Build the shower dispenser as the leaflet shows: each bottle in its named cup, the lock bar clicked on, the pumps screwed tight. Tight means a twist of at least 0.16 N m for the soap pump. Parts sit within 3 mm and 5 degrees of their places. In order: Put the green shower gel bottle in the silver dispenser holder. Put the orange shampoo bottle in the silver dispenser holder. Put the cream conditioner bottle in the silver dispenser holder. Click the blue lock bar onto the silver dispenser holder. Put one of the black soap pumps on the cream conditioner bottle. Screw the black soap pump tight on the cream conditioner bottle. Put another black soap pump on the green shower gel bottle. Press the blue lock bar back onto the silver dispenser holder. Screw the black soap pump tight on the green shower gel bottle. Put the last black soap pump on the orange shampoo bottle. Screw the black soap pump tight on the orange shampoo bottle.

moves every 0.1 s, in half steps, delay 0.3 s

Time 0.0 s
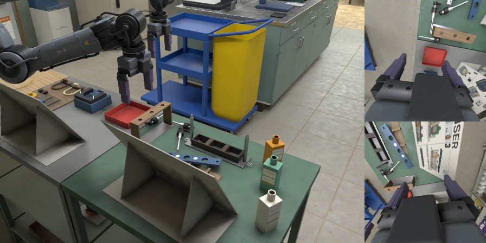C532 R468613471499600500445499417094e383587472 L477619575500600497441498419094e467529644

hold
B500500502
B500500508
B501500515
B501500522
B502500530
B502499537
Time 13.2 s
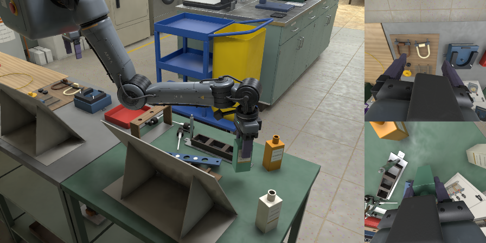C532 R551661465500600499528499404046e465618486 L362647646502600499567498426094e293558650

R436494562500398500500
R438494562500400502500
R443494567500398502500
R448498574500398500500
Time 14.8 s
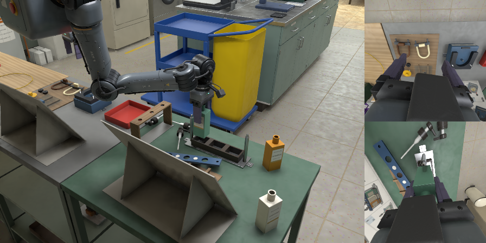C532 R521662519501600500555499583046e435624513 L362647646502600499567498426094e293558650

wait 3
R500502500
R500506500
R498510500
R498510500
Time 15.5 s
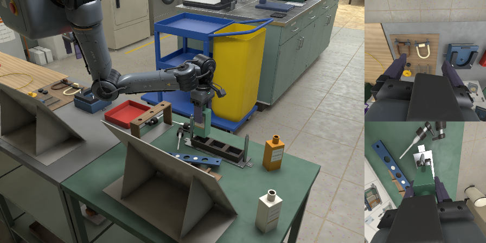C532 R521662519502600500556499583046e436624513 L362647646502600499567498426094e293558650

R500510502
R500510502
R500510500
R500512500
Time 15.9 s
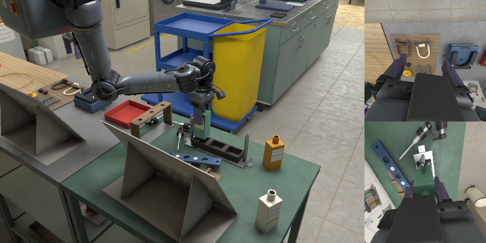C532 R521665520501600500556499583046e435624511 L362647646502600499567498426094e293558650

R500512500
R500510500
R500510500
R500510500
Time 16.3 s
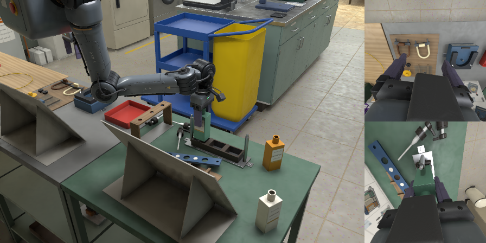C532 R521667520501600500556499583046e435624510 L362647646502600499567498426094e293558650

R500510500
R500512500
R500512500
R500510500
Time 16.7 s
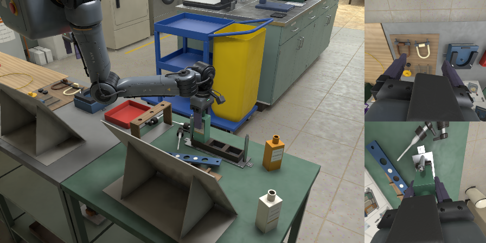C532 R521670520501600500556499583046e435625508 L362647646502600499567498426094e293558650

R500510500
R500512500
R500512498
R500510498
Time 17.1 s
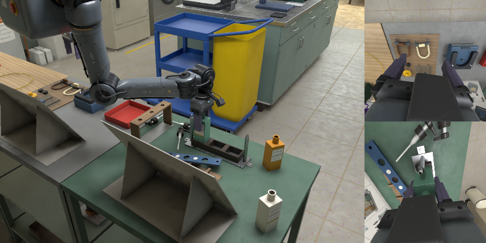C532 R521672520501600500556499583046e435625507 L362647646502600499567498426094e293558650

R500510500
R500510500
hold
R500500500
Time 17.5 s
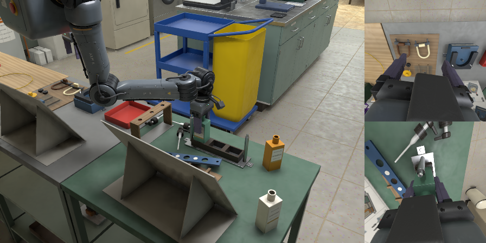C532 R521675520502600500556499583046e435625505 L362647646502600499567498426094e293558650

hold
hold
hold
hold
hold
R500500500500500500519
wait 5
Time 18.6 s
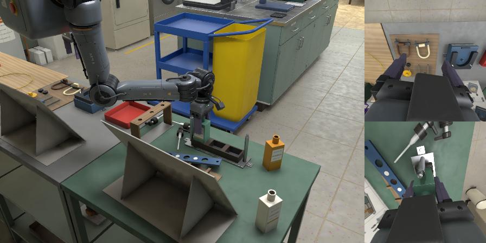C532 R521675520502600500556499583046e435625505 L362647646502600499567498426094e293558650

hold
hold
R500484500
R498466500
R500452500
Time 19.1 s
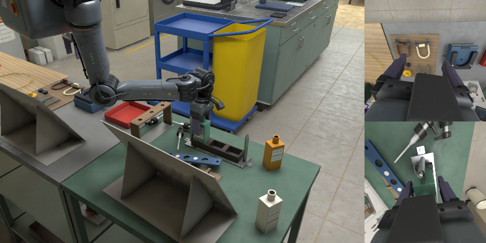C532 R521675520502600500556499583065e435625505 L362647646502600499567498426094e293558650

R501446496500502500507
R518448489500510500500
R537456479500524500500
R561468467500554500500
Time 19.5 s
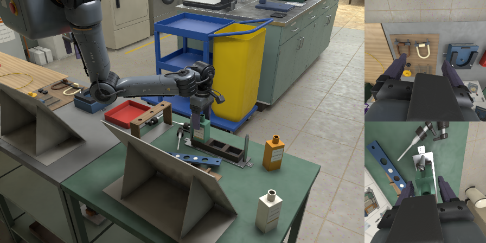C532 R521665519502600500556499583065e435624511 L362647646502600499567498426094e293558650

R578478458500582502500
R588482456500594502500
R590484457498596500500
R590488456498596500500
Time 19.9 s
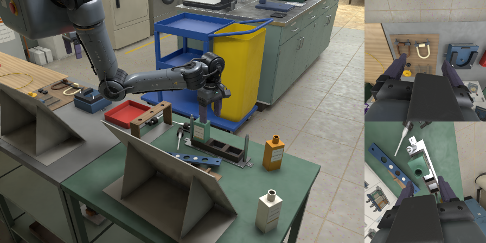C532 R534658512501600500584499555065e447623510 L362647646502600499567498426094e293558650

R589490452500598498500
R589490452500598498500
R589492454500596498500
R587496454500596500500
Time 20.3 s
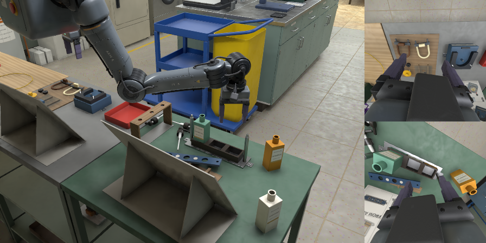C532 R554655501500600499599500483072e464618500 L362647646503600499567498426094e293558650

R583498455500592500500
R576502460498574498500
R565508466498554498500
R544512476500532498500
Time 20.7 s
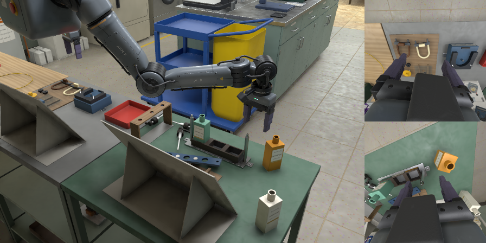C532 R573654489499600499561500421072e482608494 L362647646503600499567498426094e293558650

R528512487500514498500
R515514495
R510512498500502500500
R504510501
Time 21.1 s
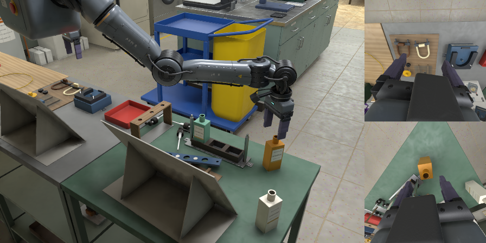C532 R583656483499600499537499407072e491600492 L362647646503600499567498426094e293558650

R502506502
R500504502
hold
hold
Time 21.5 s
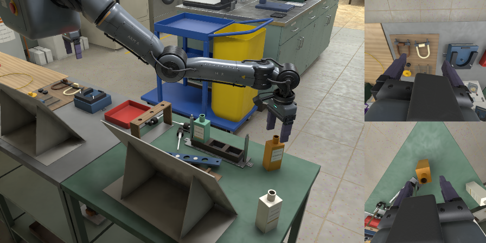C532 R585658483499600499535499406072e494596492 L362647646502600499567498426094e293558650

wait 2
R500514502500498500500
R501532504500496500500
R500552502
R502566500
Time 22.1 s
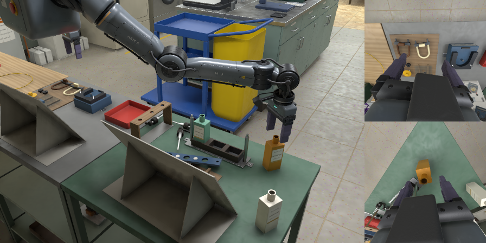C532 R585660483499600499536499407072e495596492 L362647646502600499567498426094e293558650

R502560500
R502544502500500498460
R502530500500500498460
R500518500500500500460
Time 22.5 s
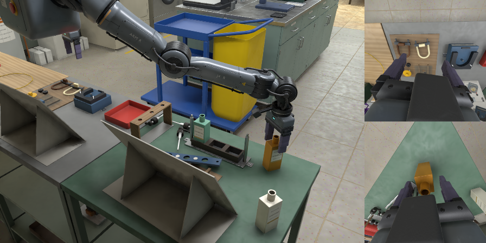C532 R585672483498600499537499407072e499591492 L362647646502600499567498426094e293558650

R500508500
R500502500500500500460
R498500500500500500460
R498500500500500500490
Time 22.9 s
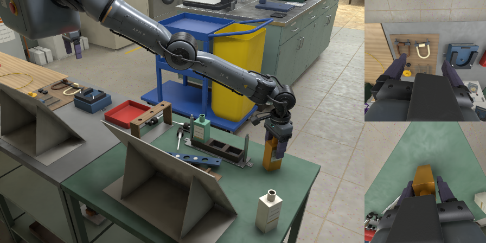C532 R585677483499600499537499407047e503585491 L362647646502600499567498426094e293558650

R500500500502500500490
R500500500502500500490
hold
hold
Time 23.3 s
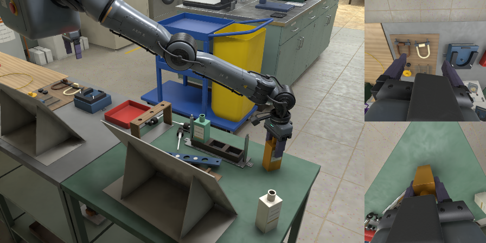C532 R585677483499600499537500407046e502586491 L362647646502600499567498426094e293558650

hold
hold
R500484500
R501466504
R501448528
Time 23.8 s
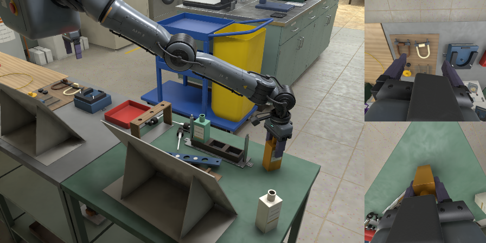C532 R585677483499600499537500407046e502586491 L362647646502600499567498426094e293558650

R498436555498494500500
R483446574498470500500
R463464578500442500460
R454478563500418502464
